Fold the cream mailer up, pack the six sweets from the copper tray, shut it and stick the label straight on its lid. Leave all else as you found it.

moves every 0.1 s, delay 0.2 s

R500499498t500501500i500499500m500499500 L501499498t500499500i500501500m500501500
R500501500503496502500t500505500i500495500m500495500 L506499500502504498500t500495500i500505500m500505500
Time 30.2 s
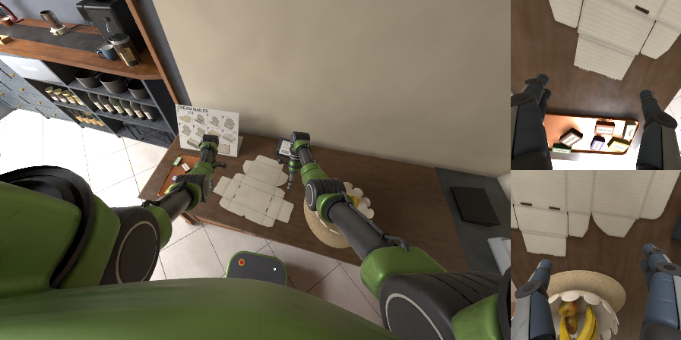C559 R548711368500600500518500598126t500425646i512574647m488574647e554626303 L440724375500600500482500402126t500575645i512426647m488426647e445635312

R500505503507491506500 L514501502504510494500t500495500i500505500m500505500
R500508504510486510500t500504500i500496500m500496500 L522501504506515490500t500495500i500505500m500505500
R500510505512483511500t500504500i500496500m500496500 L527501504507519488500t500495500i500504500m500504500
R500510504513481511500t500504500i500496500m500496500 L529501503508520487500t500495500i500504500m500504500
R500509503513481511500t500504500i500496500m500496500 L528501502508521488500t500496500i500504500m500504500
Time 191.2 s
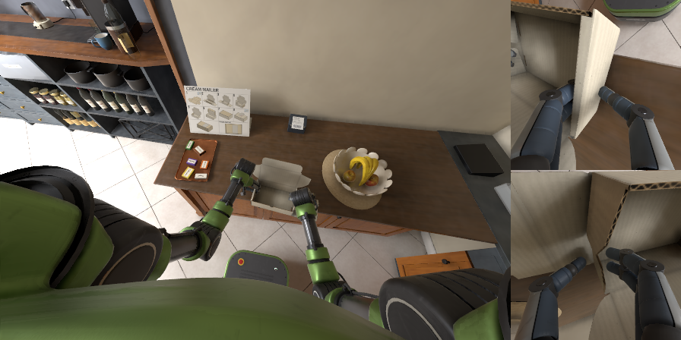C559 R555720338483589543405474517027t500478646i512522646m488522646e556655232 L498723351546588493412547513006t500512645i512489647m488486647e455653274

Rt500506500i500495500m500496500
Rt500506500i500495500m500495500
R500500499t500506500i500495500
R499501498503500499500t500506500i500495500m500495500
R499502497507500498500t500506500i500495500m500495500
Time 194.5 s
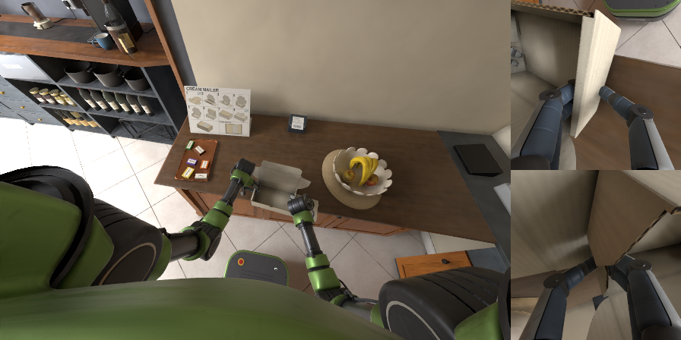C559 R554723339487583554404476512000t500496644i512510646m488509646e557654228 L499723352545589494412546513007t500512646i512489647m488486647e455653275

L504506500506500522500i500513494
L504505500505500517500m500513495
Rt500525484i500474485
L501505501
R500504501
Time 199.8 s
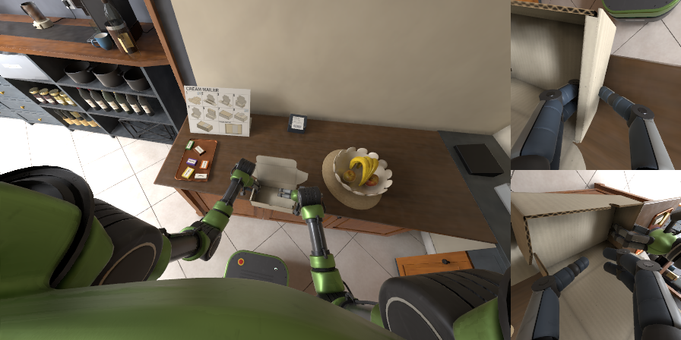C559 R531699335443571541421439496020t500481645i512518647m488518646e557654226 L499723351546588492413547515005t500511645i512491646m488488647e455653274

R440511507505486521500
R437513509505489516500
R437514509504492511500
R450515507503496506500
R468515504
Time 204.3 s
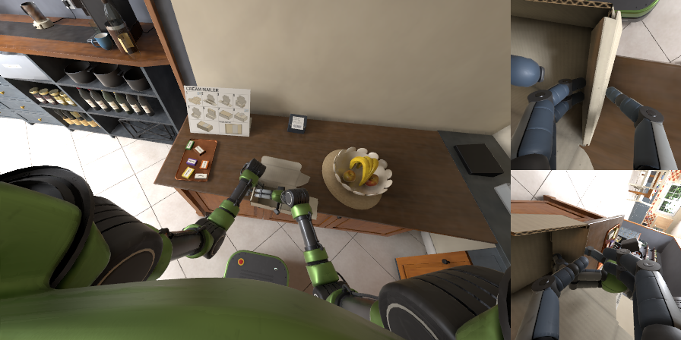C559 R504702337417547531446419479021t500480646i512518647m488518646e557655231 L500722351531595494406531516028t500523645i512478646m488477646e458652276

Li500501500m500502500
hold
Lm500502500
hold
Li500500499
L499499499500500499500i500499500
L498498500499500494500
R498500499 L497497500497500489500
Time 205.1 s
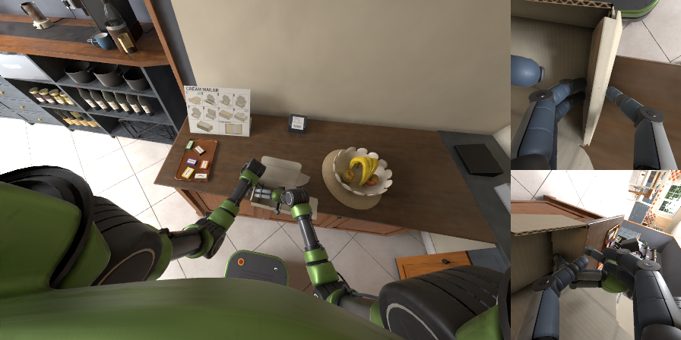C559 R504702337417547531446419479021t500480646i512518647m488518646e557655231 L500722351531595494406531516027t500523645i512479646m488478647e458652276

R493500499500501502500 L496496500496500485500
R486501500500502503500 L496496500496500483500
R480502500500503505500 L497497500497500487500
R478503501501504505500 Lm500503499
R479505501501504504500 L499498499t500499500
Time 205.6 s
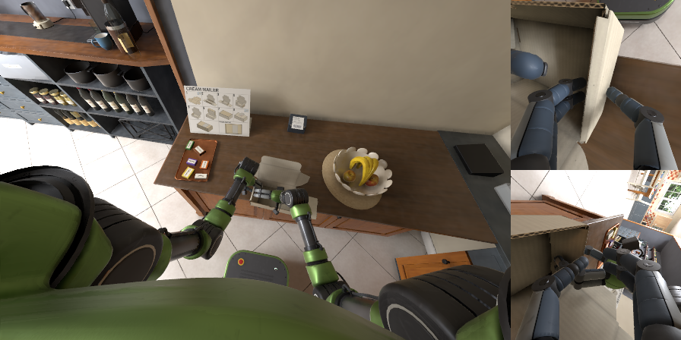C559 R502702337417545532447418479021t500480646i512518647m488518646e557655232 L499721351545589491413546515029t500524645i512478647m488478647e455652275

R482507501501503503500
R488510500
R494511500
R499512499 Lt500498500m500502499
R500512499
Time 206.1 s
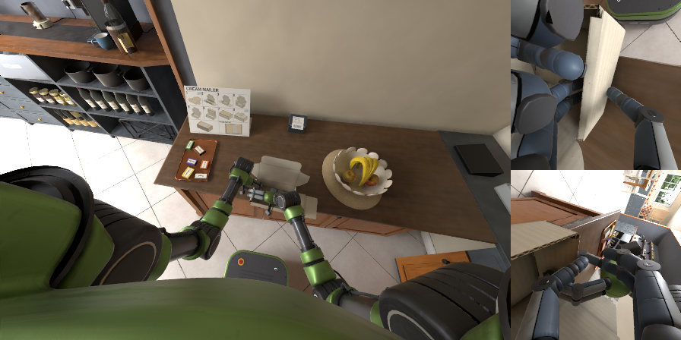C559 R495705338416541536450415481021t500480646i512518647m488518646e557655233 L499721351549586490415550514029t500524646i512478647m488478647e455653274

Lm500502499
hold
R500505498t500491503 Lt500497499
Rt500488503
Rt500487503
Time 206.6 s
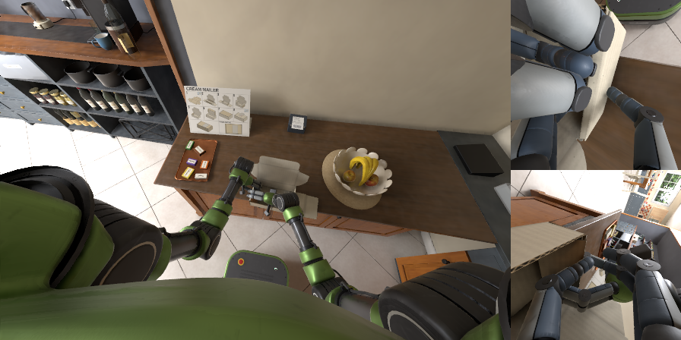C559 R495708339416540537451415480013t500489643i512518647m488518646e557655234 L499721351549587490415550514029t500524646i512478647m488478646e455653275

Rt500485504 Lt500497499
Rt500484504
Rt500482505
R507498496498501497500t500472504i500508500m500508501
R518486493495503494500t500469504
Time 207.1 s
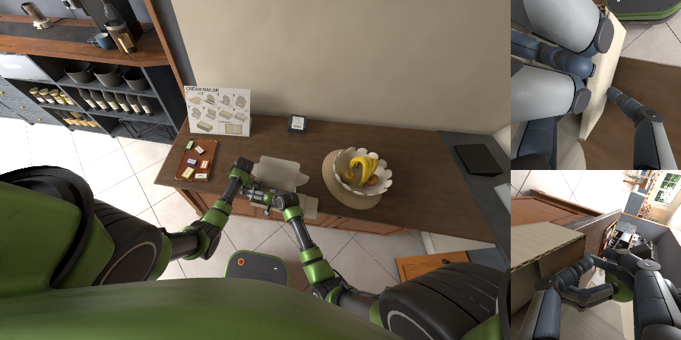C559 R495707339416540537451415480014t500488643i512518647m488518646e557655234 L499721351549587490415550514028t500524646i512478647m488478646e455653275

R530479491492505489500t500468503i500506500m500506500
R536476490490507485500t500478501 Lm500501500
R541477490489508482500t500506499
R544482489489509480500t500515499
R547488490490508479500t500514499 L500499498501500503500
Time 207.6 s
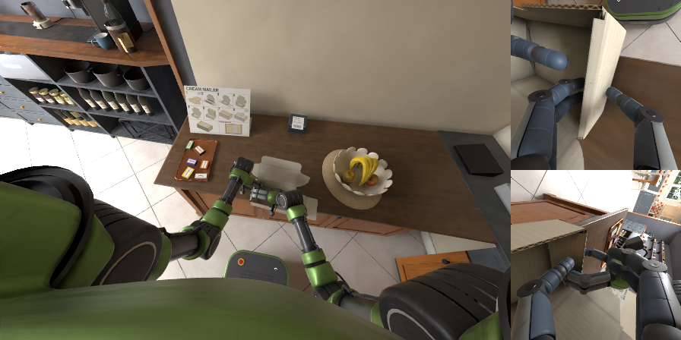C559 R502703337422550537442419488052t500457646i512526647m488525647e557655230 L499721351549586490415550514028t500523645i512478647m488478646e455652275

R550492490492507478500 L501498498502500507500
R552496490493506477500t500503500 L503497498503500511500m500502499
R553498490493505477500 L504496499504500514500t500498500m500503499
R554500490493505476500t500501500 L503496499503500512500
R556501491494505476500 L502497499502500508500
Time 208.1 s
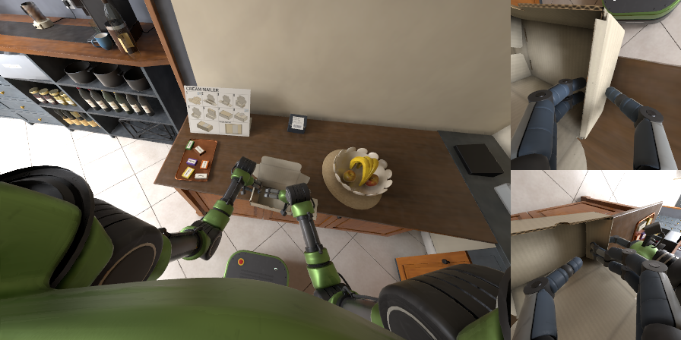C559 R521698333444574536422438504037t500472645i512526647m488526646e557655230 L499721351544589491412545515027t500522645i512478647m488478647e456652275

R556504499496505478500 Lt500499500m500502500
R555508513501505481500
R549516524504504485500
R541524528505503489500
R529530524504502492500
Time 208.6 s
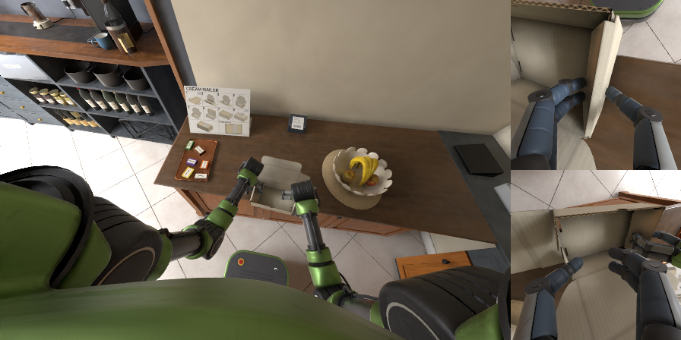C559 R545700333473590535407466514036t500473645i512526647m488526646e556655232 L500720351534594494408535516027t500522646i512478647m488478647e457652275

R517533515 Lt500500499
R508534506
R503535500501500499500
R501529498
R500519498 L499500499
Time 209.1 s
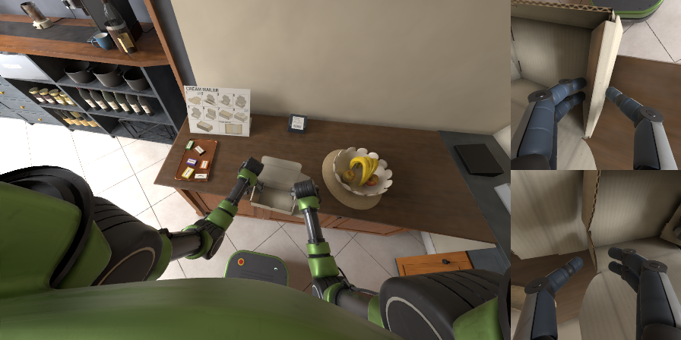C559 R555713341481590539405474514036t500473645i512526647m488526646e556655235 L500720351534594494408535516027t500523645i512478647m488478647e457652275

Lt500500501
hold
hold
hold
hold
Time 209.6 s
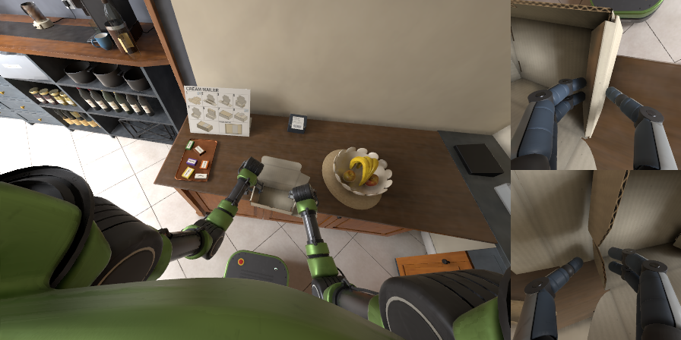C559 R555719341481590539404474514036t500473645i512526647m488526646e556655236 L500720351534594494408535516028t500523646i512478647m488478647e457652275

hold
hold
L499500498
hold
Lm500501500
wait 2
R497500498499500500500t500505500i500495500m500496500 Lm500501499
R495501497498501500500
R495501497t500505500i500495500m500496500
Rt500505500i500495500m500496500
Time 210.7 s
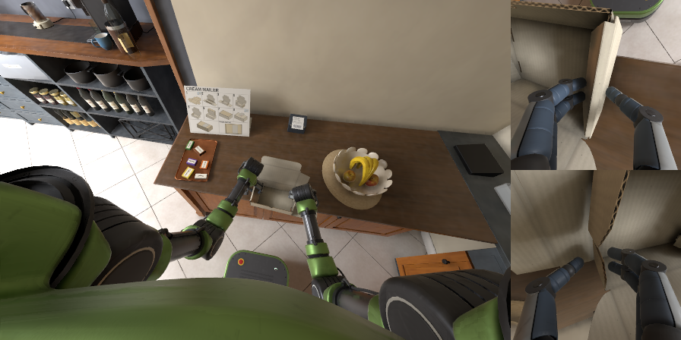C559 R555719340481590539404474514032t500475645i512524647m488524646e556655236 L499720350534594494408535516028t500523646i512478647m488478646e457652275

R498500499t500505500i500495500m500496500
R499500499t500505500i500495500m500496500 Lt500500499
R499502498503500499500t500505500i500495500m500496500
R499504497507500499500t500505500i500495500m500496500 Lm500501500
R498506495510500498500t500505500i500495500m500496500
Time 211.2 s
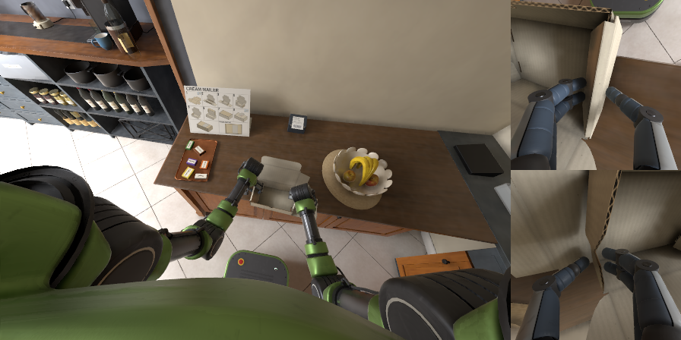C559 R554720340482591538405474515016t500483645i512516647m488518646e556655236 L499720350534594494408535516028t500523645i512478647m488478646e457652275

R498506495511500498500t500505500i500495500m500496500
R498507494511500497500t500505500i500495500m500496500 Lm500502500
R498506495511500497500t500505500i500495500m500496500
R499505496508499498500t500505500i500494500m500495500
Rt500500499i500499500m500495500 Lm500502500
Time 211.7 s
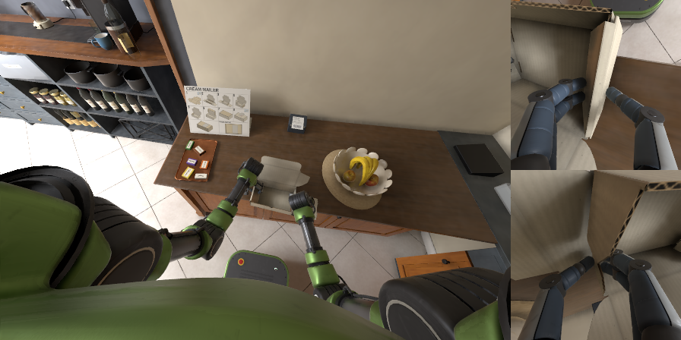C559 R553722339485585550404476512002t500491646i512509647m488512646e557655229 L499720350534594494408535516028t500523645i512478647m488478646e457652275

R500501498t500499500m500495500
Rt500512494i500489495m500492496
Rt500524487i500481490m500485492
Rt500531480i500475486m500478487 Lm500501500
R499500499499500500500i500475486
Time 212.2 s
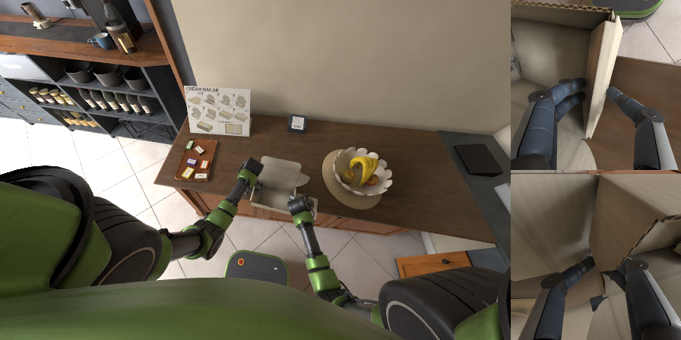C559 R553723338485583554403476510000t500493645i512507647m488509646e557654227 L500720351534594494408535516028t500523645i512478647m488478647e457652275

R499501499498500501500t500528482 Lt500500501
R499503499496500501500
R499504499495500501500m500478488 Lt500499501
R499506499494500501500 Lt500499500
R500507499493500501500
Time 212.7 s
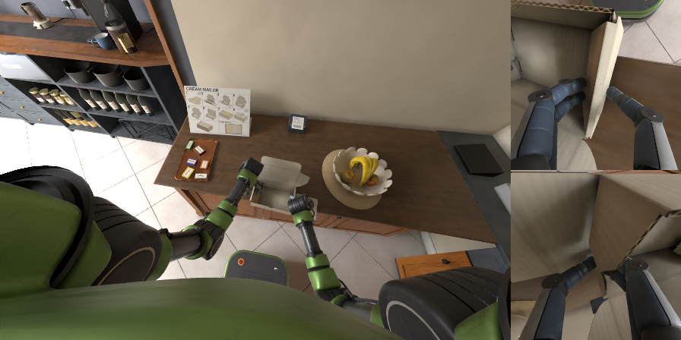C559 R553723338484584551404475511000t500494644i512507647m488508646e557654228 L500720351534594494408535516028t500524646i512478647m488478647e457652275

R500507499494500502500
L500500500
Rt500526483i500474485
R500505498498500500500
Lt500499499
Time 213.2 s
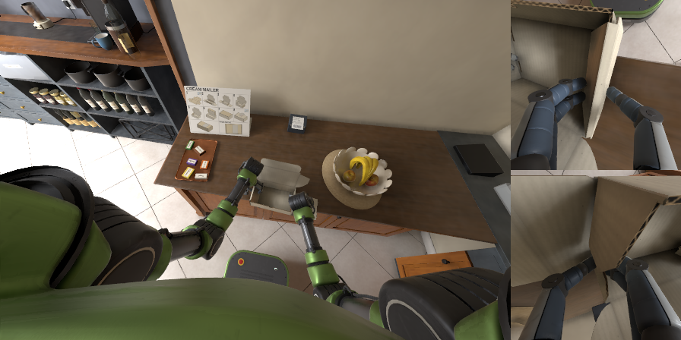C559 R553724339483587546404474512000t500495643i512507647m488509645e557655231 L500720351534594494408535516028t500523646i512478647m488478647e458652276

hold
R500505498499500500500
R500507498502500499500
R500508498504500498500 Lt500499500
R500509497506500498500
R500510497507500498500t500527483i500474486
hold
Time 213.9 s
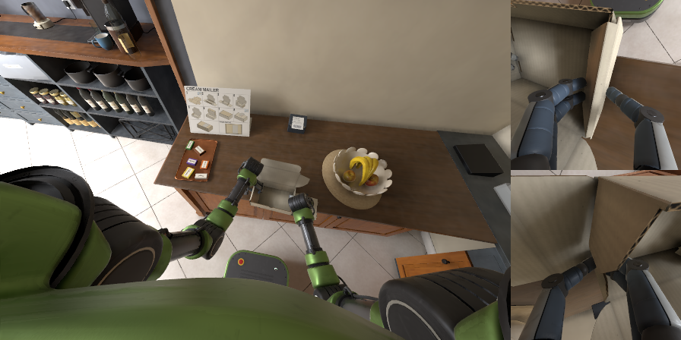C559 R553724339484585550404475511000t500495643i512508646m488509646e557655230 L500720351534594494408535516028t500523645i512478647m488478647e458652276

hold
hold
Lm500501500
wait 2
R501503500495500500500t500515493i500486495m500488495
R501496503490500501500t500499500i500499500m500499500 Lm500500499
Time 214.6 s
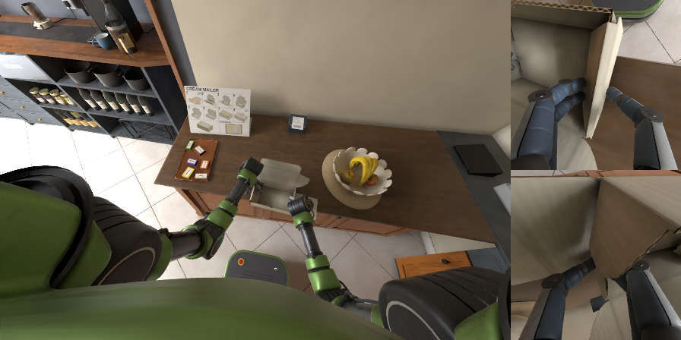C559 R553724339484583554404475510000t500495643i512508646m488509646e558654228 L500720351534594494408535516028t500523645i512478647m488478647e458652276

R501488505486500502500t500499500i500501500m500501500 Lt500498500
R501483507486500503500t500498500i500502500m500502500
R500484505490500502500t500497499i500503499m500503499 Lm500501500
R500489502t500492500i500508499m500507499 Lt500499500
Rt500490501m500507500
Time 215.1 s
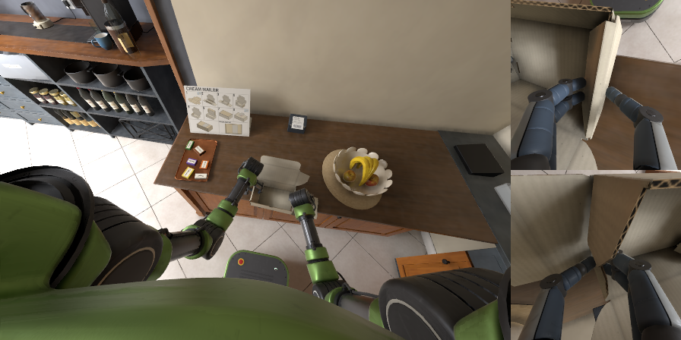C559 R553720340482589541404474514003t500491644i512510647m488512646e556655234 L499720351534594493408535516028t500522646i512478647m488477646e457652275

Rm500504501 Lm500502500
Rt500496501
Rt500498501 Lm500502500
hold
Lt500500499m500502500
Rt500505500i500496500m500495500
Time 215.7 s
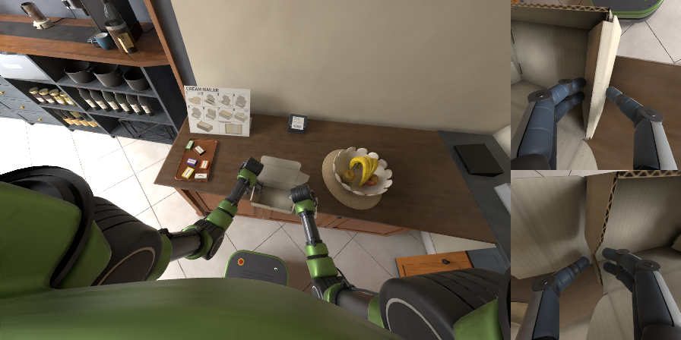C559 R553719340482590539404474515019t500481645i512518646m488518647e556655235 L499720351534594494408535516028t500523646i512478647m488477647e457652275

Lm500503500
Rt500505500m500495500
Rt500505500i500496500m500495500 Lt500500501
Rt500505500i500496500m500495500 Lm500502499
Rt500505500i500496500m500495500
Rt500505500i500496500m500495500
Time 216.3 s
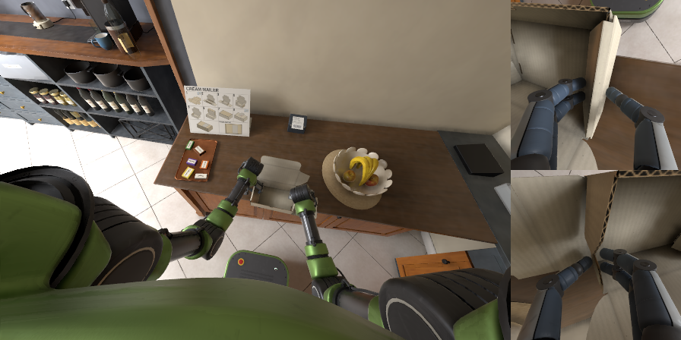C559 R553719340482590539404474515008t500487645i512514646m488512647e556655235 L499720351534594494408535516028t500523645i512478647m488478647e457652275

Rt500499500i500496501m500499500
Rt500499499i500496500
Ri500495500
Rt500513494i500492496m500490495
Rt500524488i500485492m500481491 Lt500499499m500502499
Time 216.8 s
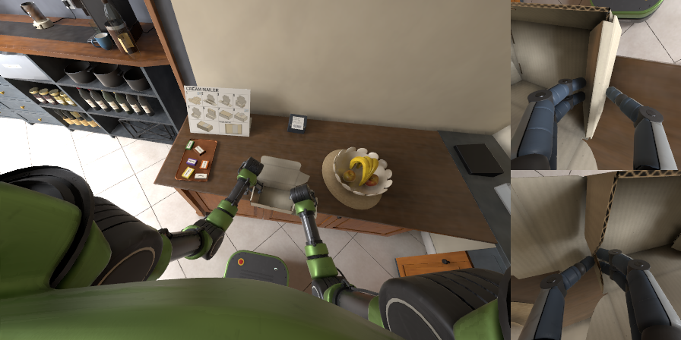C559 R553719340482590539404474514002t500490646i512508647m488509647e556655235 L499720351534594494408535516028t500523646i512478647m488478647e457652275

Rt500531481i500479487m500475487
Ri500478487m500475487
Rt500528482m500475486
R499501498503500499500
R499503496506500499500
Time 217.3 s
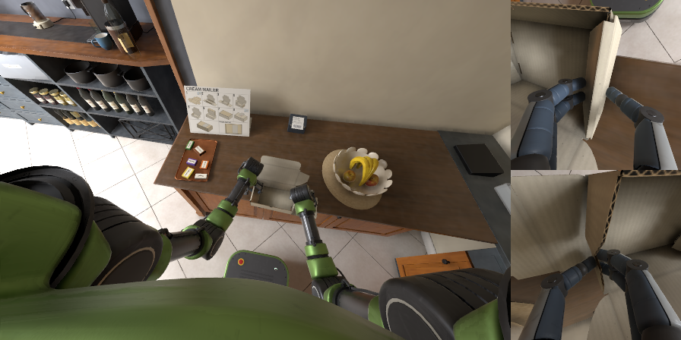C559 R553719340482590539404474515000t500493644i512506646m488508647e556655235 L499720351534594494408535516028t500523645i512478647m488478646e457652275

R499504495509500498500 Lt500499500
R499505494510500498500
R499507494510500497500 Lm500501500
R499507494510500498500 Lt500499500
R499506496507500498500
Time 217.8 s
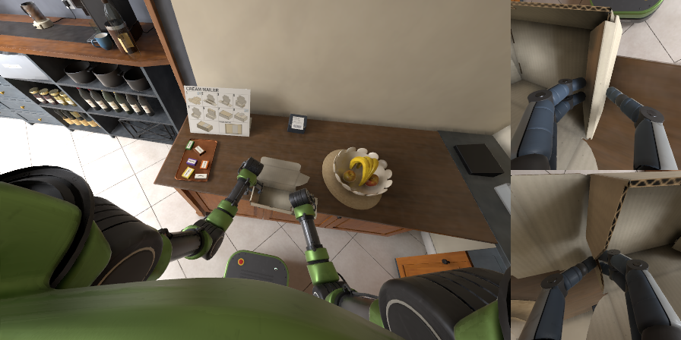C559 R553720339483587546404475513000t500494644i512506646m488508647e557655231 L499720351534594494408535516028t500523645i512478647m488478646e457652275

hold
Rt500527483i500477486
hold
Lt500498500
hold
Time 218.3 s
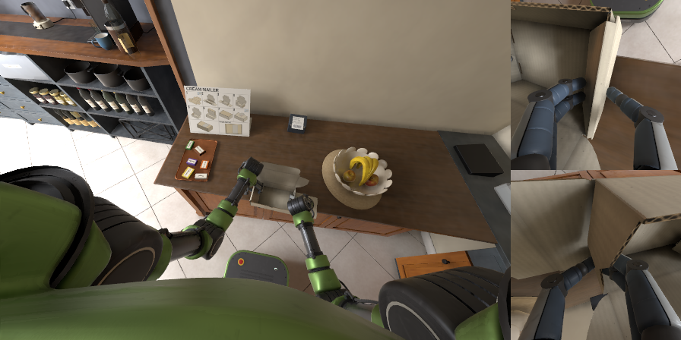C559 R553722339485583554403476510000t500494644i512506646m488508646e557654227 L500720351534594494408535516028t500523646i512478647m488478646e457652275

L499500500500500499500t500499500i500505500m500500501
L497501501499502495500t500500499m500499500
L494502502499504492500i500505500
L493502503498505490500t500488496i500508497m500509497
L493501502499505491500t500476491i500518493m500519494
Lt500470485i500525488m500525490
L498500500t500479488i500519491m500519492
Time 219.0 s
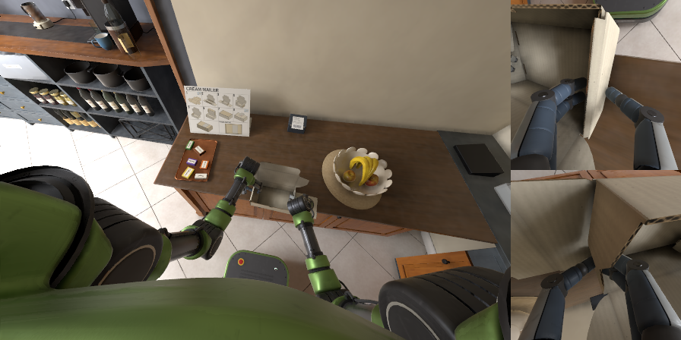C559 R553722339485583554403476510000t500494644i512506646m488508646e557654227 L498721351540591491411541518023t500520644i512480647m488479646e456652275

Lt500481490i500520491m500519492
hold
hold
Lt500481490
Rt500526484m500475486
L500500499500500502500
